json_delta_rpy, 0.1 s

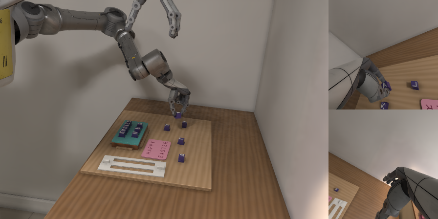R 630 6 1322, 0 0 -100, 100 0 0, 104, tips 9 -10 133, 25 112 135, 7 113 135, -11 113 131. L 638 429 956, 0 0 -100, -79 -61 -1, 6, tips 16 -35 134, 17 -66 135, 7 -48 68, -11 -46 60. Base. Camera 901 -884 1431, -22 92 -33, 96 27 9

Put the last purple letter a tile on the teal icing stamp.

{"left": {"position": {"x": -12.0, "y": -10.5, "z": 1.4}, "rotation": {"roll": -0.2, "pitch": -0.1, "yaw": -2.1}, "grip": 0.00}}
